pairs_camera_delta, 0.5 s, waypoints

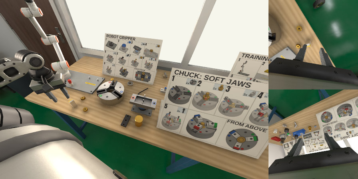R 474 165 71, 27 22 94, -88 -34 34, 74. L -368 41 504, 0 70 71, -90 31 -30, 44. Base. Head 29 46. Camera 499, 0 -70 -71

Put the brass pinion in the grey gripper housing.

R: position x=+2 y=-1 z=+3 rotation rx=-0.4 ry=+0.0 rz=+0.2 | L: position x=+1 y=-1 z=+2 rotation rx=+0.2 ry=+0.1 rz=+0.5 | base forward=+90 left=+0 turn_left=+0.2
